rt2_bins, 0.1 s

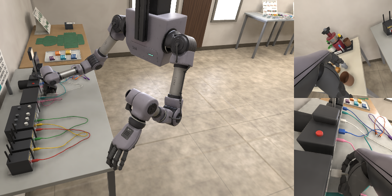R 438 -600 28, 43 5 -90, -67 -65 -35, 0, tips 14 36 108, 22 58 109, 5 44 74, -11 40 66, -27 38 60. L 520 322 262, 0 0 -100, -100 0 0, 96, tips 15 12 123, 26 -106 124, 5 -106 125, -16 -106 122, -40 -102 103. Base. Camera 863 721 897, -62 -53 -57, -68 73 6

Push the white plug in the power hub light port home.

0 128 128 128 128 128 128 255 128 128 128 128 128 128 128 128 128 128 128 128 128 128 128 128 128 128 128 128 128 0 128 128 128 128 128 128 128 128 128 128 128 128 128 128 128 128 128 128
